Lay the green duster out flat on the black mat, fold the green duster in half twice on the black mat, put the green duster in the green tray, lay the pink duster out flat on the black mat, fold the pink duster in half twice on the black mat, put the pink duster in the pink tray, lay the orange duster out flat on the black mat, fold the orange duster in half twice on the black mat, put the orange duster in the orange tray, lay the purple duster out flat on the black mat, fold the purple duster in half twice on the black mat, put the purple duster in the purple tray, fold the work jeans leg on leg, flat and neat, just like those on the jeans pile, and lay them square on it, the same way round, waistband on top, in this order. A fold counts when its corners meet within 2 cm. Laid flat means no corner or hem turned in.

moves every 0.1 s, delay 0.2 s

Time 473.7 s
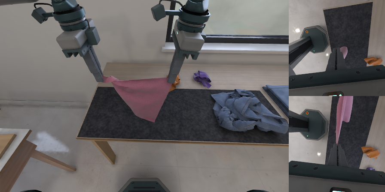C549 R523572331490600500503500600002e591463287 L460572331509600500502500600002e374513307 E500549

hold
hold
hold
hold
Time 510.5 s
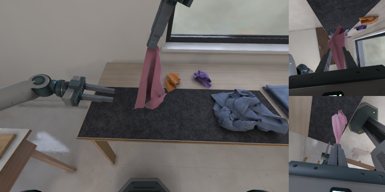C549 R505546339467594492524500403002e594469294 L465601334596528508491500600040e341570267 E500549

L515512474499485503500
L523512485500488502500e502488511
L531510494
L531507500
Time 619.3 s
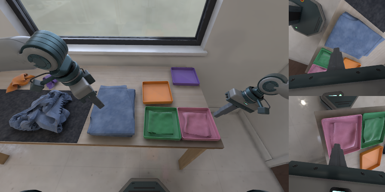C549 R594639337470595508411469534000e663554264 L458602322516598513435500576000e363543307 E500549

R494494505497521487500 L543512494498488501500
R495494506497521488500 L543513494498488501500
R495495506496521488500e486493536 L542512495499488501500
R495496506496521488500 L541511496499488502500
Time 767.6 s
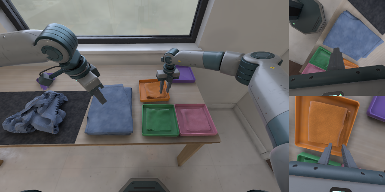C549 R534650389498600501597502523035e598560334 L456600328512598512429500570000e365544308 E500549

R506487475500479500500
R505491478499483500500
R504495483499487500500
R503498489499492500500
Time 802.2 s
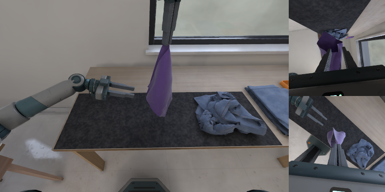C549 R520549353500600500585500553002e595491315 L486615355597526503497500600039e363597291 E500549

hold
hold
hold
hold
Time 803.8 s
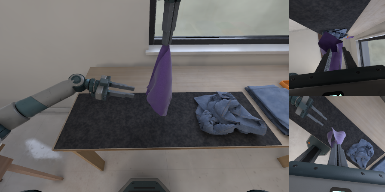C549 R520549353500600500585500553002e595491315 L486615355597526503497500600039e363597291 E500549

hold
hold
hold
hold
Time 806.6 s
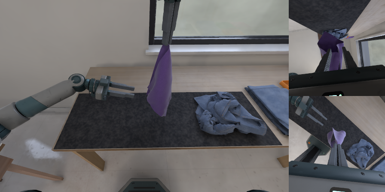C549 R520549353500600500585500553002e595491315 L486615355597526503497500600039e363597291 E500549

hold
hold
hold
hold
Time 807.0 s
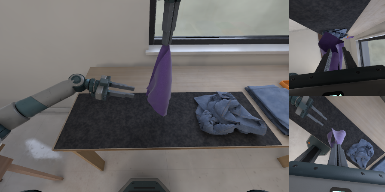C549 R520549353500600500585500553002e595491315 L486615355597526503497500600039e363597291 E500549

hold
hold
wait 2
L506499498500499498495
L512499497500498497500
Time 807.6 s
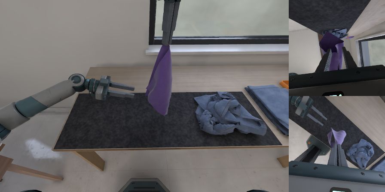C549 R520549353500600500585500553002e595491315 L486615355597526503497500600039e363597291 E500549

L518500496500498496500
L523500495501497495500
L526501496501497494500
L528501497501496494500
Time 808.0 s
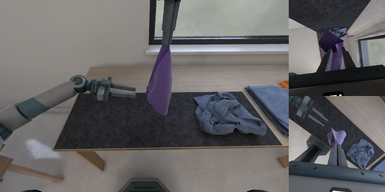C549 R520549353500600500585500553002e595491315 L489616355597523504496500600034e365600291 E500549

L529501499e515512509
L530500500
L530501500
L529501501
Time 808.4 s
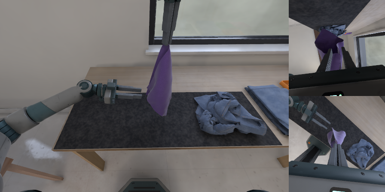C549 R520549353500600500585500553002e595491315 L498616354598517508492499600034e369604293 E500549

L524502500
L517501501
L510500500
hold
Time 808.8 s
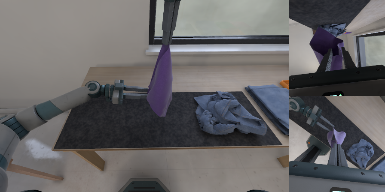C549 R519549353500600500585500553002e595491315 L506616355598517508492499600034e374606297 E500549

hold
hold
hold
hold
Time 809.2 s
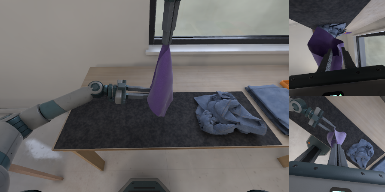C549 R519549353500600500585500553002e595491315 L508617355598517508492499600034e375606298 E500549

hold
hold
hold
hold
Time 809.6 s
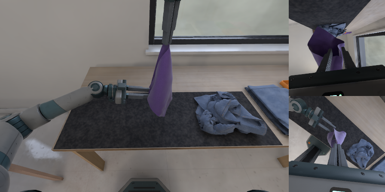C549 R519549353500600500585500553002e595491315 L508617355598517508492499600034e375606298 E500549

hold
hold
hold
hold
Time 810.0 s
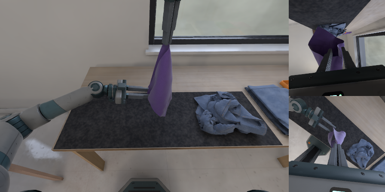C549 R520549353500600500585500553002e595491315 L508617355598517508492499600034e375606298 E500549

hold
hold
hold
hold
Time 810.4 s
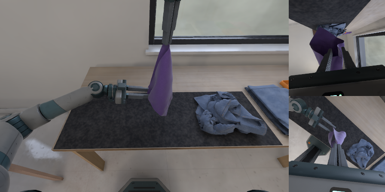C549 R520549353500600500585500553002e595491315 L508617355598517508492499600034e375606298 E500549

hold
hold
hold
hold
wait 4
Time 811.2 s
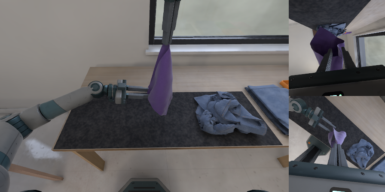C549 R519549353500600500585500553002e595491315 L508617355598517508492499600034e375606298 E500549

hold
hold
hold
hold
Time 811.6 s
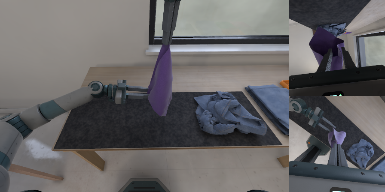C549 R520549353500600500585500553002e595491315 L508617355598517508492499600034e375606298 E500549

hold
hold
hold
hold
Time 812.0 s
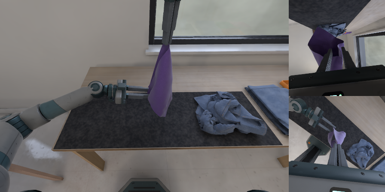C549 R520549353500600500585500553002e595491315 L508617355598517508492499600034e375606298 E500549

hold
hold
hold
hold
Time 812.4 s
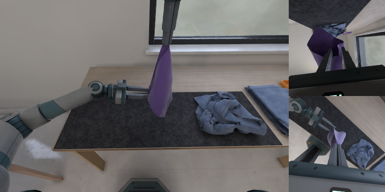C549 R520549353500600500585500553002e595491315 L508617355598517508492499600034e375606298 E500549

hold
hold
hold
hold
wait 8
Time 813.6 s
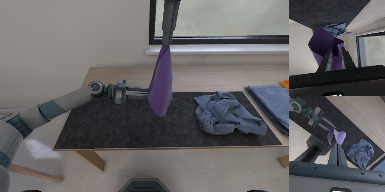C549 R520549353500600500585500553002e595491315 L508617355598517508492499600034e375606298 E500549

hold
hold
hold
hold
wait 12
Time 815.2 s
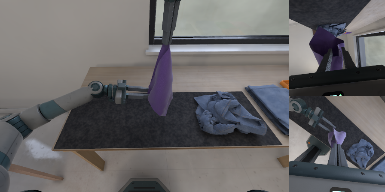C549 R520549353500600500585500553002e595491315 L508617355598517508492499600034e375606298 E500549

hold
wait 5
L503499500
L505500501
L507499502
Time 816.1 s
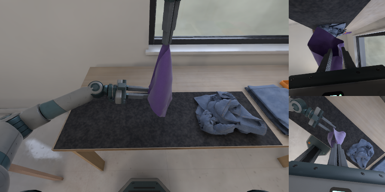C549 R520549353500600500585500553002e595491315 L508617355598517508492499600034e375606298 E500549

L508499502
L507499502
L506499502
L504499501
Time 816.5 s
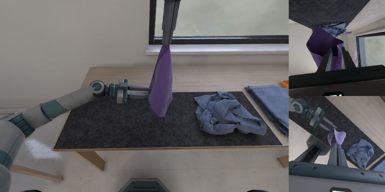C549 R520549353500600500585500553002e595491315 L510617356598517508492499600034e376606299 E500549

hold
hold
hold
L502499499500500500466
L503500500
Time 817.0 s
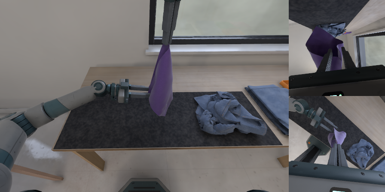C549 R519549353500600500585500553002e595491315 L511617357598517508492499600034e377606300 E500549

L503500500
hold
hold
L501499499
hold
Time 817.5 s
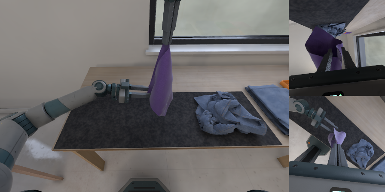C549 R519549353500600500585500553002e595491315 L512617357598517508492500600020e378606300 E500549

hold
hold
hold
hold
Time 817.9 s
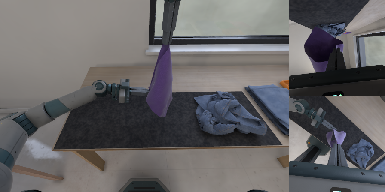C549 R519549353500600500585500553002e595491315 L512617357598517508492500600002e378606300 E500549

R504499501501498502500 L492497500500500504500e493484506
R507499504502494504500e512505498 L484494502499500509500
R512499507504490506500 L474490506499501514500
R514500510505487508500 L468488508499501519500
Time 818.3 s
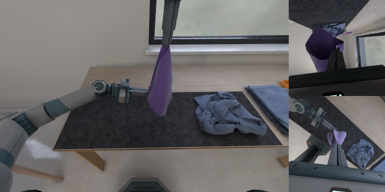C549 R520549353499600500584501554002e596491315 L511617357598519508492500600002e376602301 E500549

R515501512505485509500 L464485510499501521500
R515503514505484509500 L463482511499501523500
R514505514505483509500 L464480511499501523500
R514508514505483509500 L465478511499501523500
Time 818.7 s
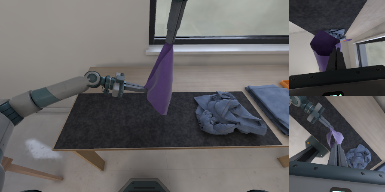C549 R524549357490599504576505565002e605495314 L501613360593537507493499600002e369585305 E500549

R514510514505483509500 L466478511499501523500
R513512514505483510500 L467477510499501523500e502448513
R512513514505483510500 L468476511499501523500
R510514513506483510500 L469476512499501523500
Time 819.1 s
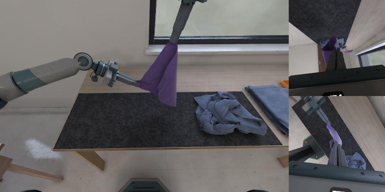C549 R528552362479598507562508578002e614503314 L489606363581558505494499600002e367568309 E500549

R509516513506483509500 L470476512499501523500
R507518513506483509500 L470475512499500523500
R504518513505483509500 L471473511499500523500
R502520512505484509500 L473472511500501523500
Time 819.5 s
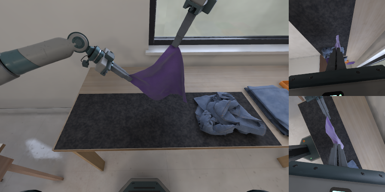C549 R530558366468594507545508589002e621514314 L479601367565576504495499600002e370555313 E500549

R499520513505483510500 L474470510499501523500
R498521513505483510500 L475469510499501523500e527456515
R496522514505483510500 L476469510499501523500
R495522515506484509500 L478469510499501523500
